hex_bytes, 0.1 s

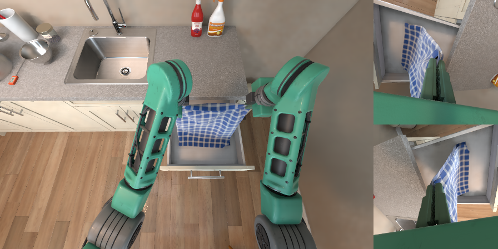R 235 471 258, 0 96 28, 0 28 -96, 3. L -39 472 256, -1 96 27, -1 -27 96, 3. Base. Head 0 69. Camera 852, 0 93 36, 100 0 0

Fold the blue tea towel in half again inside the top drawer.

80178A89F800800800FFF7FF87489A818810803F3E800800800800800
